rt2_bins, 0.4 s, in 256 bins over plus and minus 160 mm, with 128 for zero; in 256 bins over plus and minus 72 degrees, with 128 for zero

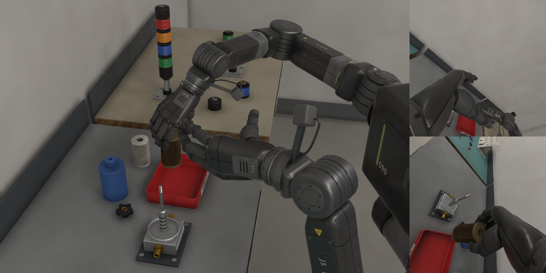R 525 -288 1075, 27 -23 -94, 66 75 0, 47, tips 15 16 124, 21 78 126, 4 78 125, -12 71 122, -27 74 109. L 469 64 1342, 1 -100 -6, -100 -1 8, 96, tips 15 12 123, 21 -106 124, 4 -106 125, -13 -107 122, -28 -104 102. Camera 600 728 1775, -13 -81 -57, -99 16 -1

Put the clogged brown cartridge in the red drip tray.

0 114 82 81 128 129 116 169 127 128 128 128 128 128 128 128 128 128 128 128 128 128 128 128 128 128 128 128 128 0 128 128 128 128 128 128 128 128 128 128 128 128 128 128 128
